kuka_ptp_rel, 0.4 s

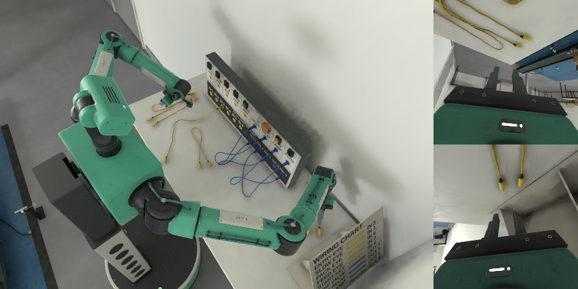R joints 78 50 -98 66 73 -108 154, 584 -554 906, -47 -43 -77, 67 -74 0, 30. L joints 100 50 -120 117 -100 106 -6, 458 373 970, -19 61 -77, -95 -30 0, 30. Torso joints 684. Base. Camera -26 -627 2127, 37 43 -82, 77 -64 0

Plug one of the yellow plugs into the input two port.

L: PTP_REL {A1 -1.57, A2 2.97, A3 1.26, A4 -2.09, A5 5.91, A6 0.81, A7 8.94}
